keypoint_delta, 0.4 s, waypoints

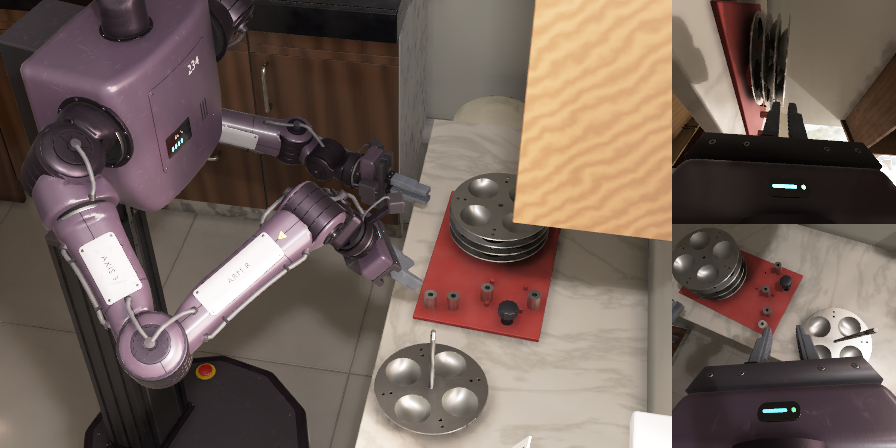R 68 1215 1160, 61 77 16, 25 0 -97, 34. L 108 1306 1448, 87 2 -49, 1 -100 -2, 11. Base. Camera 1387, -3 69 72, 100 4 0

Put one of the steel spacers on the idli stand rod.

R533561565501497502503497503 L520504516507496513508496512 B500500500
